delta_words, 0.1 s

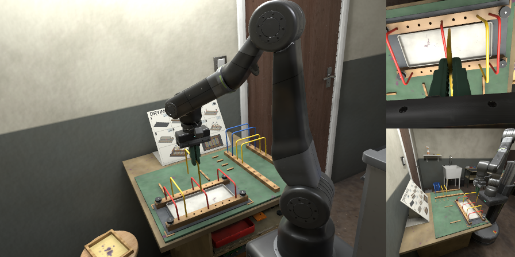R -37 458 835, 0 100 0, -93 1 -35, 5. Base. Camera 690, -4 37 93, 99 10 0

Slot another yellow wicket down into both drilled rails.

R left 8 down 49 near 9 ccw 3 close 5 B500500500
